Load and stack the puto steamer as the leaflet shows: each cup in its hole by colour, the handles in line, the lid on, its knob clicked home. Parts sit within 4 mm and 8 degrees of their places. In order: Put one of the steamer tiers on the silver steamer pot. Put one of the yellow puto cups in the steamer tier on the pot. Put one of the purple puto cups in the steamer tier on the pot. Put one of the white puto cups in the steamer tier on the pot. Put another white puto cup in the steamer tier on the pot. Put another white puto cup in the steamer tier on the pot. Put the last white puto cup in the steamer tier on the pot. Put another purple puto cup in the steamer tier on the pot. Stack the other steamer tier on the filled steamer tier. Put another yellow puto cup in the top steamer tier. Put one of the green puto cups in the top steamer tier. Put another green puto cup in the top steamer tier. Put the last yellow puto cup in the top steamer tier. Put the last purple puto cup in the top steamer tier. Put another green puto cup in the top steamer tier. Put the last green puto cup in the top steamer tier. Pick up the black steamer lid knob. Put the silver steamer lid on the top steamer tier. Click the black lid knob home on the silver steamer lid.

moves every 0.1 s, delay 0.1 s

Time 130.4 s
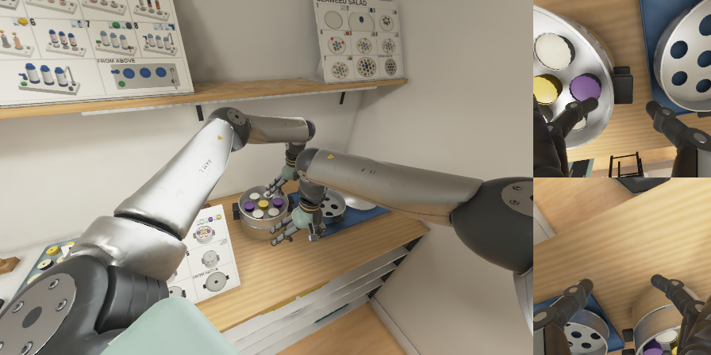C536 R530629343500600500400500495068t500456645i523602629m500542647r477602629e566537280 L527629402500600501600500506056t500538645i523399631m500464646r477398629e478537346 E536535

L500498498500501500500
hold
L500499498
hold
hold
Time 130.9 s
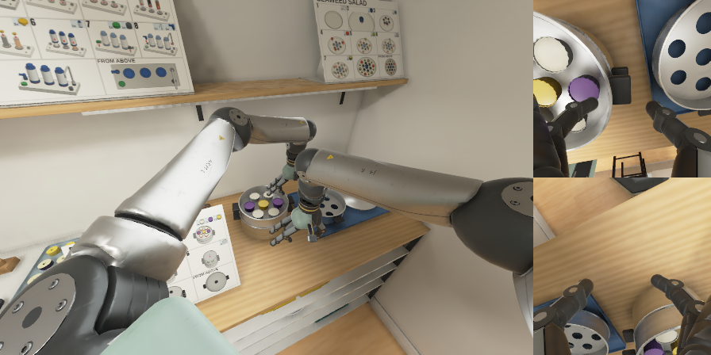C536 R530629343500600500400500495068t500456645i523602629m500542647r477602629e566537280 L527629402500600500600500505056t500538645i523399631m500464646r477398629e478537346 E536535

R500499499
hold
hold
R500499498
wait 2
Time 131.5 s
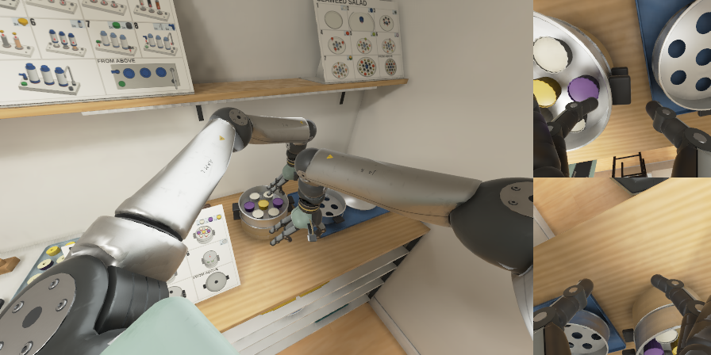C536 R530629343500600500400500495068t500456645i523602629m500542647r477602629e566537280 L527629402500600500600500505056t500538645i523399631m500464646r477398629e478537346 E536535

B502499501
B506495504
B513488508
B520482513
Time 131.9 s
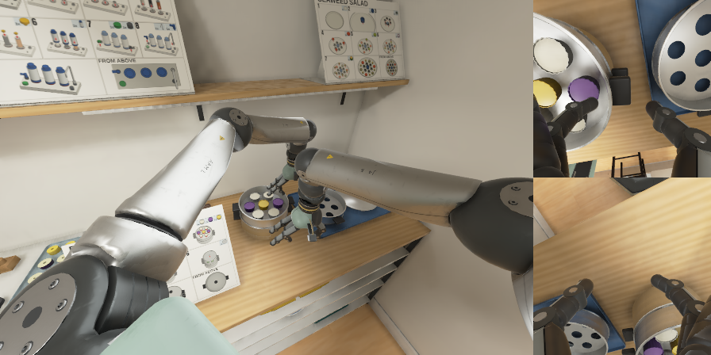C536 R530629343501600500400501495068t500456645i523602629m500542647r477602629e568538280 L528629402500600500600500505056t500538645i523399631m500464646r477398629e480537347 E536535

B527477516
B533472520
B539467524
B543463526
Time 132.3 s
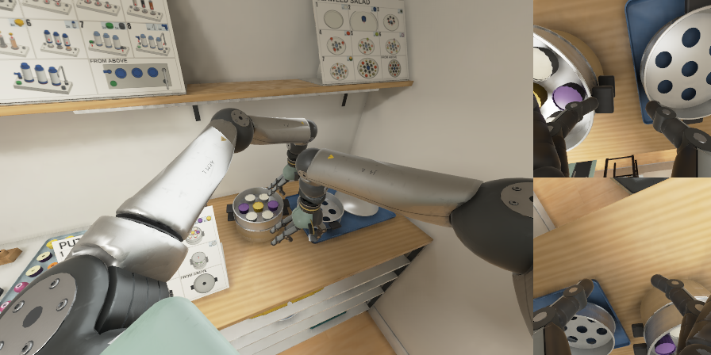C536 R530629343500600500400500495068t500456645i523602629m500542647r477602629e566538280 L528629402500600500600500505056t500538645i523399631m500464646r477398629e479537347 E536535

B547461528
B550459530
B551457531
B551457532
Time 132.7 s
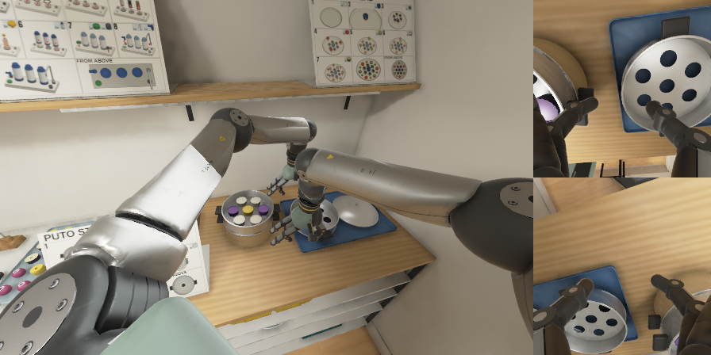C536 R530629343500600500400500495068t500456645i523602629m500542647r477602629e566538280 L527629402500600500600500505056t500538645i523399631m500464646r477398629e479537346 E536535

B551458532
B550458531
B548459529
B545462527
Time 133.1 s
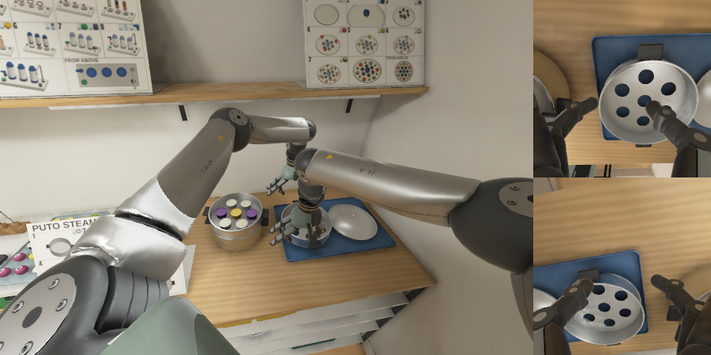C536 R529629343500600500400500495068t500456645i523602629m500542647r477602629e563537279 L527629402500600500600500505056t500538645i523399631m500464646r477398629e476537346 E536535

B540466524
B535470522
B529475518
B523481514
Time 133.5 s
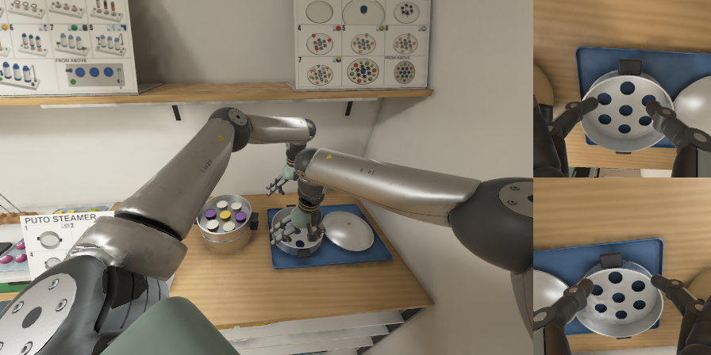C536 R529629343500600500400500495068t500456645i523602629m500542647r477602629e564537280 L526629402500600500600500505056t500538645i523399631m500464646r477398629e477536346 E536535

B516486510
B509492506
hold
hold
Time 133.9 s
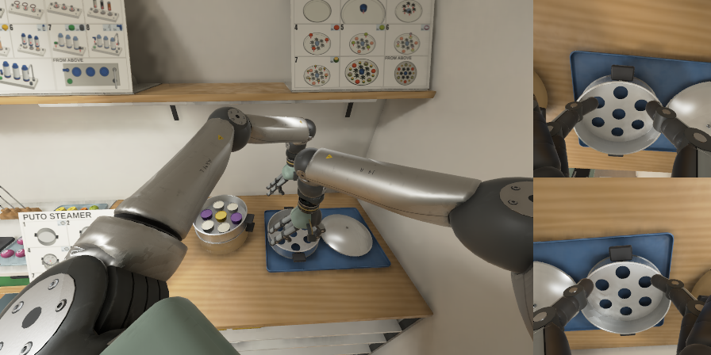C536 R529629343500600500400500495068t500456645i523602629m500542647r477602629e565537280 L526629402500600500600500505056t500538645i523399631m500464646r477398629e477536346 E536535

hold
hold
hold
hold
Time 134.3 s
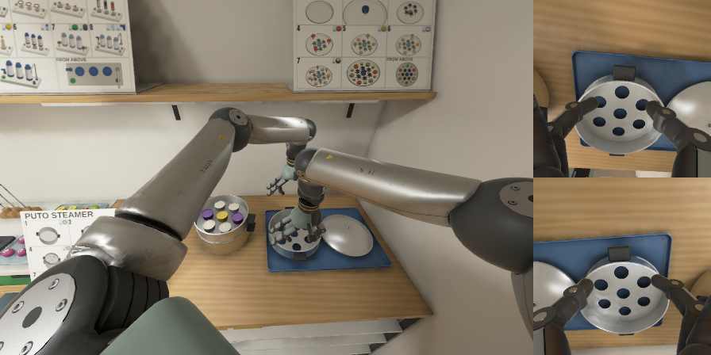C536 R530629343500600500400500495068t500456645i523602629m500542647r477602629e566537280 L527629402500600500600500505056t500538645i523399631m500464646r477398629e479537346 E536535

hold
hold
hold
R501506497t500501500m500499500 L500506499t500503500m500497500
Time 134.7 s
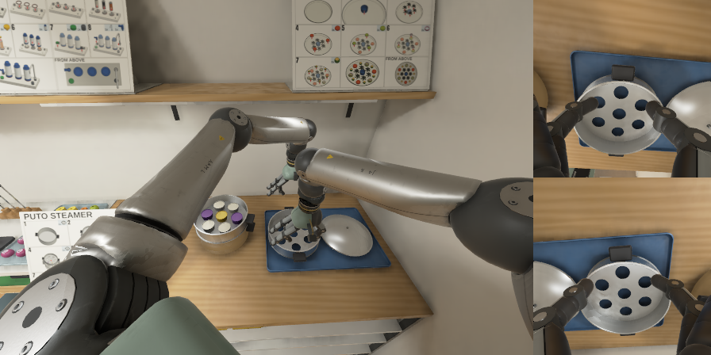C536 R530629343500600500400500495068t500456645i523602629m500542647r477602629e566537280 L527629402500600500600500505056t500538645i523399631m500464646r477398629e478537346 E536535

R502515497 L501514501t500505500m500495500
R503521497 L502520502e510523501
R503524497 L501524502
R502528497 L500528501
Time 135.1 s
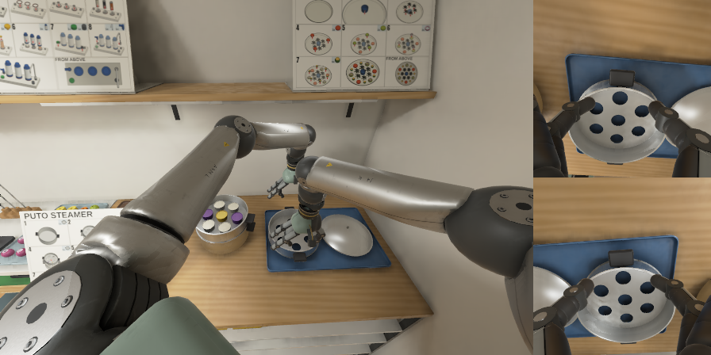C536 R530637342500600500400500495067t500457645i523602629m500541647r477602629e567542281 L527637404500600500600500505065t500542645i523399631m500460646r477398629e481543347 E536535

R500529497 L500528501e512528500
R500529496 L499528501e512529499
R500526498 L499527500e512525497
R500521498 L500522499e511521497
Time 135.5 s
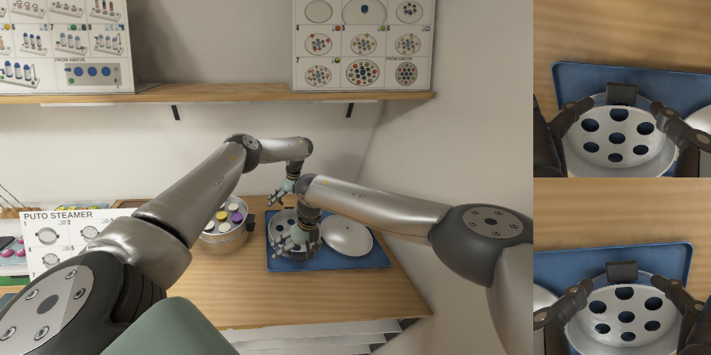C536 R531650342500600500400500495067t500457645i523602629m500541647r477602629e566550282 L528650405500600500600500505065t500542645i523399631m500459646r477398629e484553347 E536535

R500516499 L500516498e508516497
R500513498 L499512497e507513498
R500509498 L499509497e506510497
Le506508498
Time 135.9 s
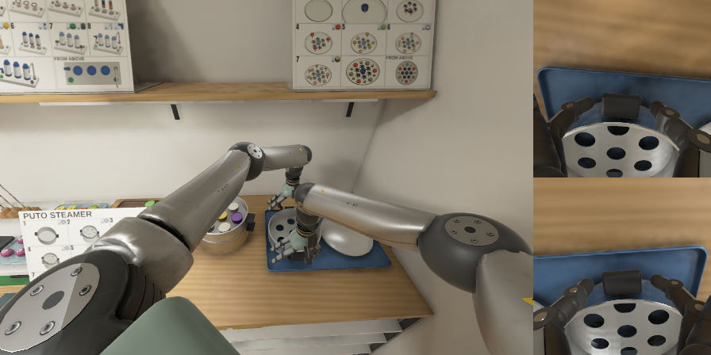C536 R530656342500600500400500495067t500457645i523602629m500541647r477602629e565554282 L528656405500600500600500505065t500542645i523399631m500459646r477398629e485558346 E536535

hold
R501499498
hold
hold
